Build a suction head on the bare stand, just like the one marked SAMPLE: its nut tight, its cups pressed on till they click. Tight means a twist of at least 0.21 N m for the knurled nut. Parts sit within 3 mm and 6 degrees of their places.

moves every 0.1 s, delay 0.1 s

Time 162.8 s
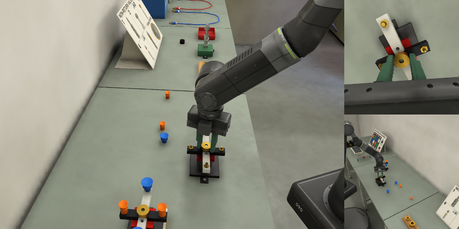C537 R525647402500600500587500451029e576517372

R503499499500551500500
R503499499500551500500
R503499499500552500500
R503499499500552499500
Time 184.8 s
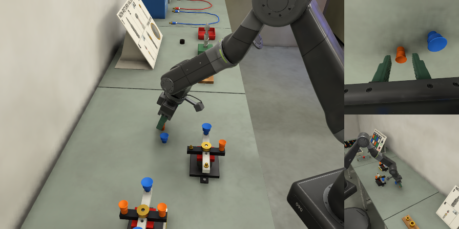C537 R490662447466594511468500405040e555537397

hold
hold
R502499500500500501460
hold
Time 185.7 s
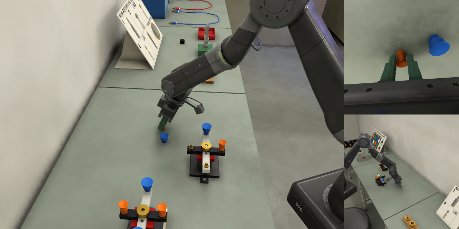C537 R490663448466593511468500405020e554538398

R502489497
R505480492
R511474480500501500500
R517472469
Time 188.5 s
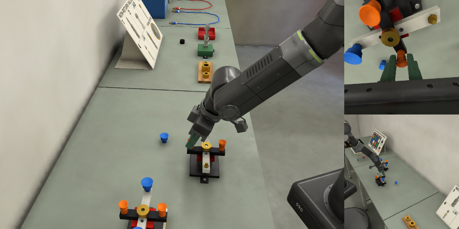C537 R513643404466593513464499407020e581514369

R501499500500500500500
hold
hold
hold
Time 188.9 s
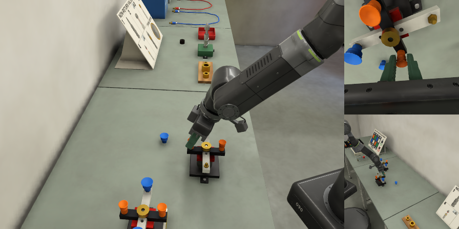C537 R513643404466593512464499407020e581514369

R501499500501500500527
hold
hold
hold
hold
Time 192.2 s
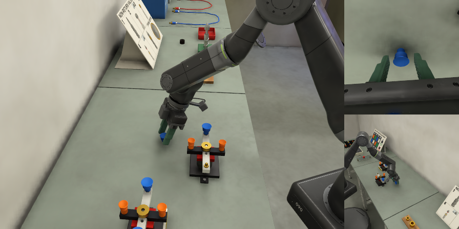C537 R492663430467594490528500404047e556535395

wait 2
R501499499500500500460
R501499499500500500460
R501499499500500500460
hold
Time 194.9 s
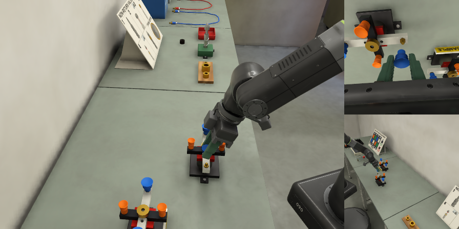C537 R523636386466594503492501400027e597509363

hold
hold
hold
R500502500
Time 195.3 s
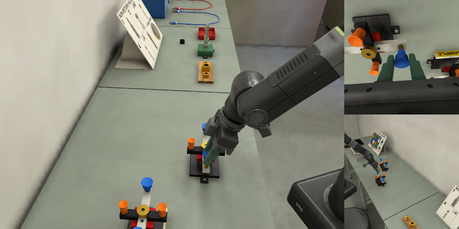C537 R523640386466594503492500400027e593510363

R500504500
R500506500
R501507500
R501506500
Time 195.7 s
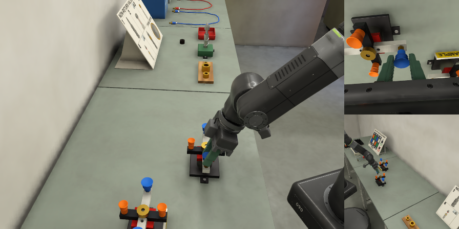C537 R523641386466594503492500400027e592510363

R501505499
R500503499
R501502500
hold
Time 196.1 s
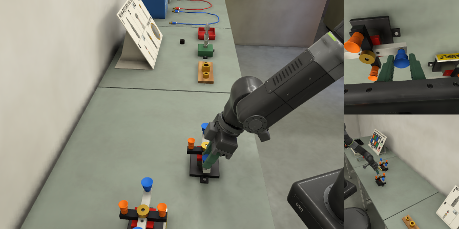C537 R523643386466594503492501400027e589511363

hold
R500500500500500500500
hold
hold
hold
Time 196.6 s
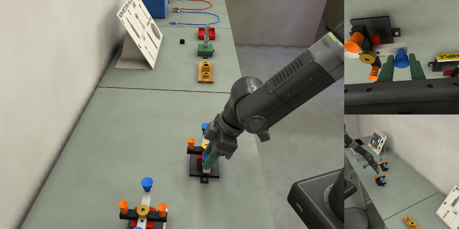C537 R523643386466594504492501400027e589511363

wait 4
R500500500500500500514
hold
hold
hold
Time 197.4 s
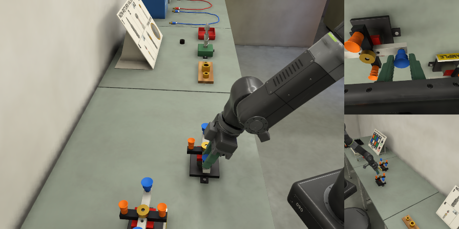C537 R523643386466594504492501400038e589511363

R501497499
R501489499499500500500
R502479499
R507466498
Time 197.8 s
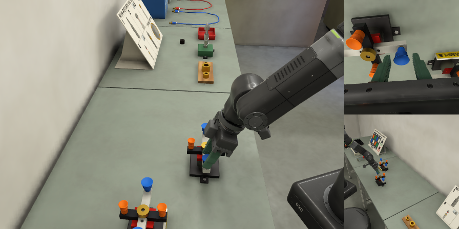C537 R523640386466594503492500400041e591510363

R514456496500500500540
R522456494500500500540
R526462494500500500540
R521473495500500500540
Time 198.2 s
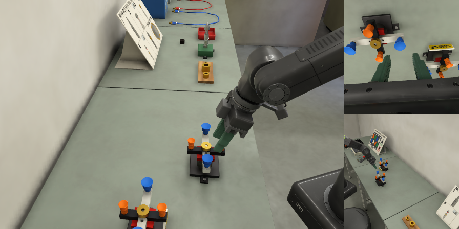C537 R530622384465594503492500400042e613506361

R514484496500500499540
R506494498500500499537
hold
R500500500
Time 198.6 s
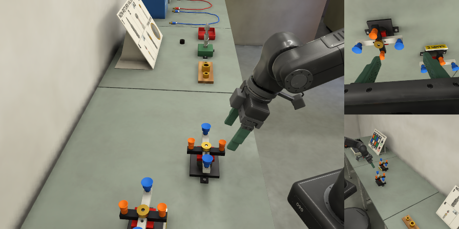C537 R535616383466594503492500400081e627506360

hold
hold
hold
hold
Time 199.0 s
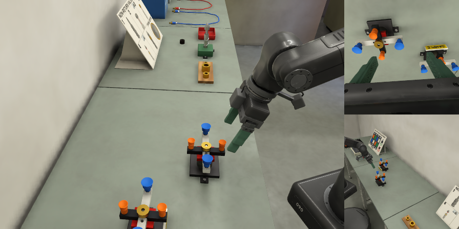C537 R535616383466594503492500400105e627506360

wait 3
R499500499
hold
R499500500
hold
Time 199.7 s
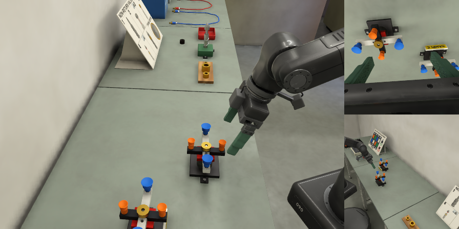C537 R535616383466594503492500400110e626506360

hold
hold
hold
hold
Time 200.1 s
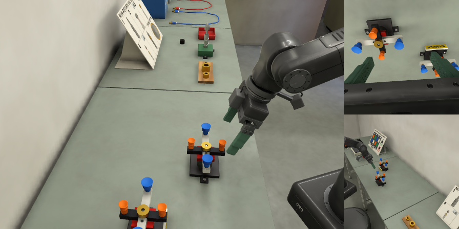C537 R535616383466594503492500400110e626506360

hold
hold
hold
hold
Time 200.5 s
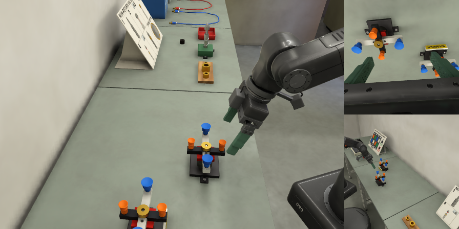C537 R535616383466594503492500400110e626506360

done
